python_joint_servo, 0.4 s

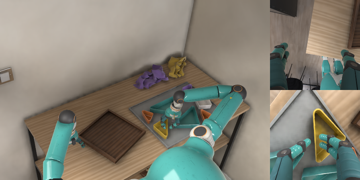R joints 102 117 -77 138 100 -67 5, 364 -337 47, 10 10 -99, 75 65 14, 20, tips 0 -19 145, 12 18 146, -12 18 146. L joints 126 86 -70 106 -68 104 -38, 468 275 210, 0 0 -100, 0 -100 0, 126, tips 0 75 145, 12 -74 147, -12 -74 147. Torso joints 356. Base. Camera -380 828 1469, 50 -57 -65, -71 -70 7
right.servo_j([1.776, 2.044, -1.337, 2.413, 1.750, -1.176, 0.079])
right.gripper.move(0.020)
right.move_thumb(0.000, -0.019, 0.145)
right.move_index(0.012, 0.018, 0.146)
right.move_middle(-0.012, 0.018, 0.146)
left.servo_j([2.205, 1.504, -1.214, 1.856, -1.187, 1.821, -0.655])
left.gripper.move(0.126)
left.move_thumb(0.000, 0.075, 0.145)
left.move_index(0.012, -0.074, 0.147)
left.move_middle(-0.012, -0.074, 0.147)
torso.move(0.356)
base.move(0.000, 0.000, 0.000)

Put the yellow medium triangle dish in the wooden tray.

right.servo_j([1.753, 2.044, -1.355, 2.423, 1.714, -1.128, 0.096])
